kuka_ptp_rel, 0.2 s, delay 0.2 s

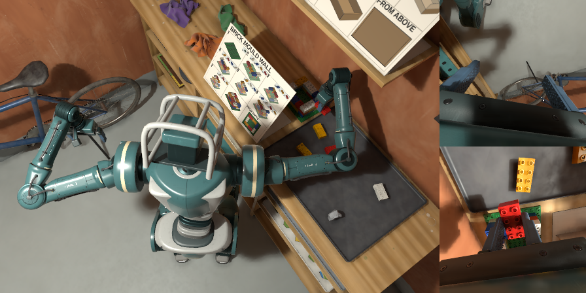R joints 71 83 -49 91 88 -111 -31, 387 -521 108, 1 0 -100, -61 79 0, 31. L joints 90 115 -62 135 110 -109 23, 200 423 118, 0 0 -100, 0 100 0, 110. Torso joints 256. Base. Camera -377 -117 1320, 42 2 -91, 4 -100 0

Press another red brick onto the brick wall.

R: PTP_REL {A1 1.42, A2 -5.12, A3 -1.45, A4 -0.47, A5 -0.85, A6 -0.17, A7 5.81}
R: GRIP(22.7)
